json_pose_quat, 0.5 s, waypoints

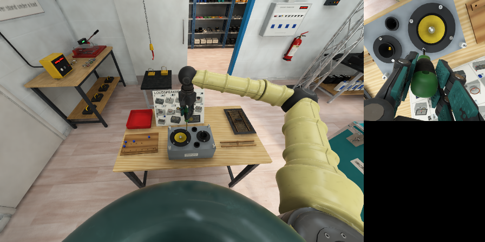R 640 -81 317, -1 -1 -100, 67 74 -1, 31. Base. Head -5 48. Camera 128 -7 821, 67 -6 -74, -9 -100 0
{"arm": {"position": [0.640, -0.081, 0.317], "rotation": [0.001, -0.359, -0.933, 0.006], "gripper": 0.031}, "base": [0.000, 0.000, 0.000], "head": [-0.087, 0.839]}

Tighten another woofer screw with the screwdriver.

{"arm": {"position": [0.642, -0.081, 0.315], "rotation": [-0.002, -0.770, -0.638, 0.004], "gripper": 0.000}, "head": [-0.086, 0.838]}
